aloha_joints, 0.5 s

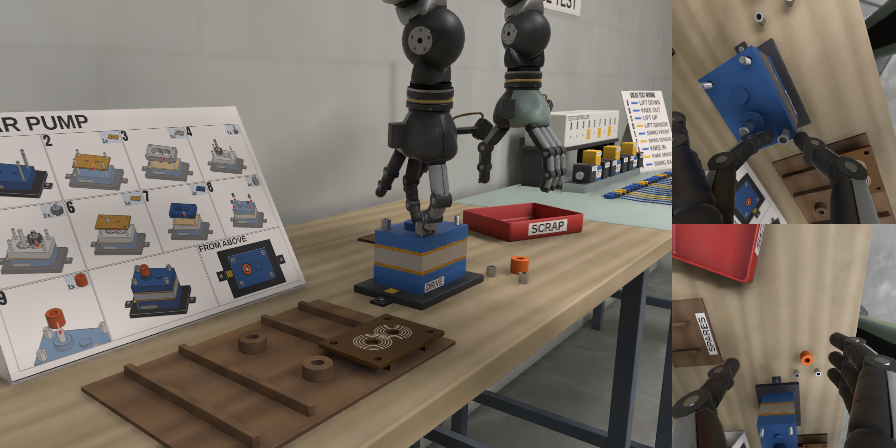R joints 92 48 -118 119 -65 -12 -21, 413 -236 143, 0 0 -100, -100 1 0, 103, tips 0 -61 145, 23 59 147, 0 59 147, -23 59 147. L joints 73 26 -100 112 -73 -25 142, 414 51 119, 10 -10 -99, -85 51 -13, 21, tips 0 20 145, 23 -102 129, 0 -19 146, -23 -101 131. Torso joints 926. Base. Camera -32 738 287, 65 -73 -21, -75 -66 -1
[1.282, 0.452, -1.747, 1.955, -1.268, -0.445, 2.471, 0.17, 0.000, 0.020, 0.145, 0.023, -0.102, 0.129, 0.000, -0.019, 0.146, -0.023, -0.101, 0.131, 1.599, 0.841, -2.062, 2.079, -1.140, -0.207, -0.372, 0.82, 0.000, -0.061, 0.145, 0.023, 0.059, 0.147, 0.000, 0.059, 0.147, -0.023, 0.059, 0.147, 0.926, 0.000, 0.000, 0.000]

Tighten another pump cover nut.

[1.253, 0.460, -1.725, 1.951, -1.275, -0.466, 2.644, 0.18, 0.000, 0.020, 0.145, 0.023, -0.102, 0.129, 0.000, -0.019, 0.147, -0.023, -0.103, 0.129, 1.599, 0.841, -2.062, 2.079, -1.140, -0.207, -0.372, 0.82, 0.000, -0.062, 0.145, 0.023, 0.059, 0.147, 0.000, 0.059, 0.147, -0.023, 0.059, 0.147, 0.926, 0.000, 0.000, 0.000]
